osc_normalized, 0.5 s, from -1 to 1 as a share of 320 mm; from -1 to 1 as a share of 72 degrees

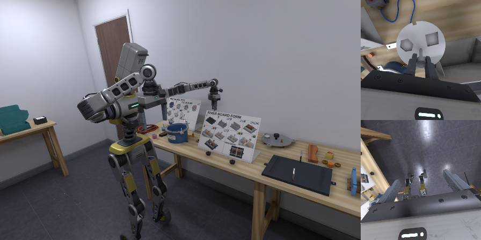R 499 -199 437, 0 0 -100, 0 -100 0, 110. L 322 612 257, 0 0 -100, 90 -44 0, 21. Base. Camera 1079 -703 699, -62 71 -33, 77 63 -9

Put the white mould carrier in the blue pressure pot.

[0.000, 0.000, 0.000, 0.000, 0.000, 0.000, -1.00, 0.000, 0.000, 0.000, 0.000, 0.000, 0.000, 1.00, -0.453, 0.000, 0.000]
